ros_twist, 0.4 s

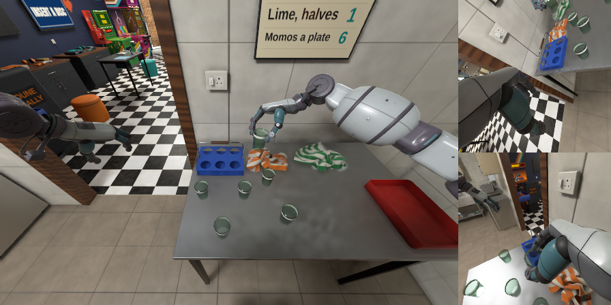R 667 -125 1136, -45 42 -79, 69 72 -1, 49, tips 23 22 153, 30 91 155, 6 92 155. L 580 432 1115, 21 21 -95, -70 72 0, 80, tips 21 -7 153, 30 -108 155, 6 -108 154. Base. Head 0 43. Camera 168 0 1501, 73 0 -68, 0 -100 0

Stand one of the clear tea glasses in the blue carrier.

right_twist: {linear: {x: 0.158, y: 0.173, z: 0.000}, angular: {x: 0.00, y: 0.00, z: 0.00}}
right_gripper: {position: 0.034}
right_thumb: {thumb_x: -0.004, thumb_y: 0.001, thumb_z: 0.000}
right_index: {index_x: 0.000, index_y: 0.000, index_z: 0.000}
right_middle: {middle_x: 0.000, middle_y: 0.000, middle_z: 0.000}
left_twist: {linear: {x: 0.000, y: 0.000, z: 0.000}, angular: {x: 0.00, y: 0.00, z: 0.00}}
left_gripper: {position: 0.080}
left_thumb: {thumb_x: 0.000, thumb_y: 0.000, thumb_z: 0.000}
left_index: {index_x: 0.000, index_y: 0.000, index_z: 0.000}
left_middle: {middle_x: 0.000, middle_y: 0.000, middle_z: 0.000}
cmd_vel: {linear: {x: 0.000, y: 0.000}, angular: {z: 0.000}}
head: {pan: 0.00, tilt: 0.00}
